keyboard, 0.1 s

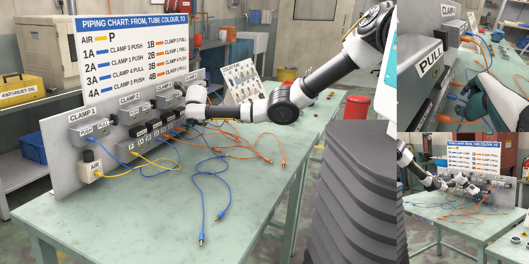R -29 468 1201, -38 88 27, 59 1 81, 14, tips 15 27 125, 15 67 126, 6 43 74, -10 40 66, -21 40 58. Base. Camera 528, 0 38 92, 100 -1 0

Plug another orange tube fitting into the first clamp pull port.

> d1 r3 s1 x1
